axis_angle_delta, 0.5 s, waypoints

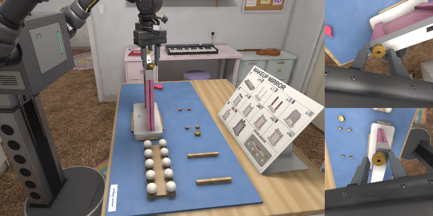R 556 -88 1136, 0 0 -100, -82 -57 0, 40. L 511 117 1138, 0 0 -100, -41 -91 0, 40. Base. Camera 672 -888 1386, -8 87 -48, 100 9 0

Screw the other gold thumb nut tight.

right position: 0.1 0.0 0.0; rotation: 0.00 0.00 1.00 67.7
left position: 0.0 -0.1 -0.1; rotation: 0.00 0.00 1.00 67.8
base: 0.0 0.0 0.0
